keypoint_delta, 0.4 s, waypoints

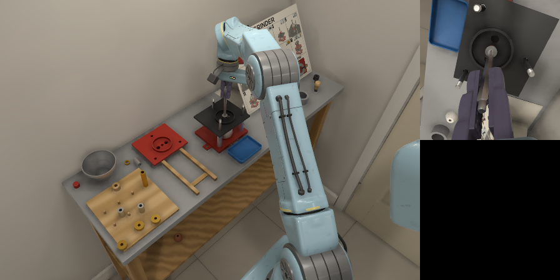R 48 706 839, -7 97 -24, -96 1 30, 7. Base. Camera 1705, 0 74 67, 100 0 0

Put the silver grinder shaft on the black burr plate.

R500504500494500502506500498 B500500500
